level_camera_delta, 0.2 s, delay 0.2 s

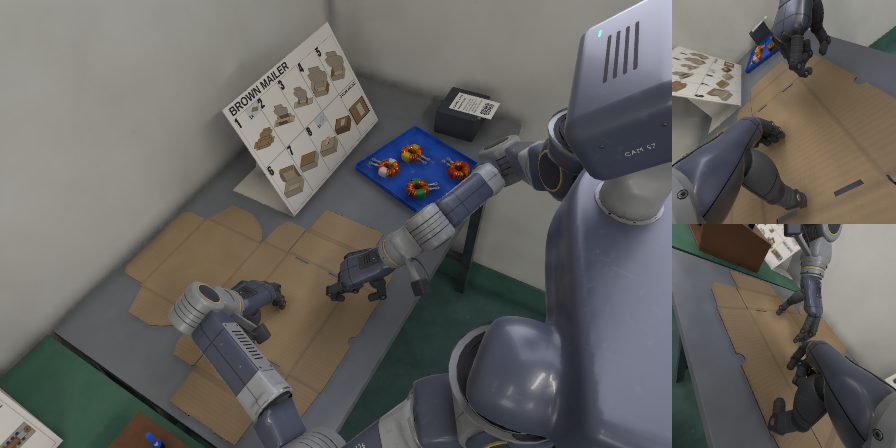R -12 890 569, -13 99 -1, -99 -13 -8, 29, tips 16 16 107, 16 77 108, 6 43 74, -10 40 66, -21 39 60. L -196 906 534, 0 100 1, -50 1 -86, 87, tips 15 5 124, 21 -97 126, 4 -97 124, -12 -99 122, -28 -99 105. Base. Camera 922, -4 75 66, 100 6 0

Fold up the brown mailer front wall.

R521523486500500500499t500500500i500500500m500500500r500501500l500500500 L500515498498500499499t500499501i500500500m500498501r500499500l500499500 B500500500
